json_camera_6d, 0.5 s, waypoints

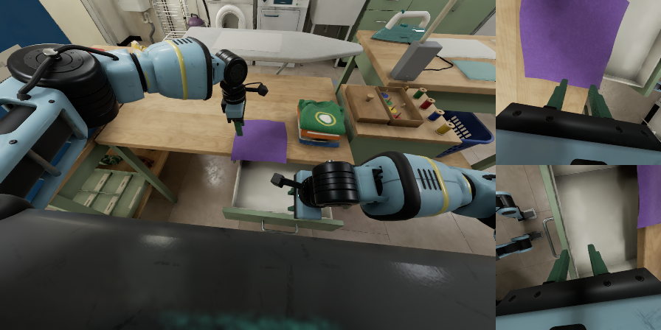R 132 106 491, -11 34 94, 9 -93 35, 36. L -26 -135 598, 9 54 83, -10 84 -54, 40. Base. Head 6 57. Camera 1326, 0 -54 -84
{"right": {"position": [0.132, 0.106, 0.491], "rotation": [-0.990, -0.124, -0.071, 0.092, -0.933, 0.347], "gripper": 0.036}, "left": {"position": [-0.026, -0.135, 0.598], "rotation": [0.991, 0.029, -0.132, -0.095, 0.838, -0.537], "gripper": 0.040}, "base": [0.000, 0.000, 0.000], "head": [0.099, 1.001]}

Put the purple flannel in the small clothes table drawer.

{"right": {"position": [0.141, -0.077, 0.578], "rotation": [-0.994, -0.113, 0.000, 0.099, -0.870, 0.483], "gripper": 0.036}, "left": {"position": [-0.039, -0.143, 0.628], "rotation": [0.993, 0.044, -0.107, -0.095, 0.841, -0.532], "gripper": 0.040}, "base": [0.000, 0.000, 0.000], "head": [0.099, 1.000]}
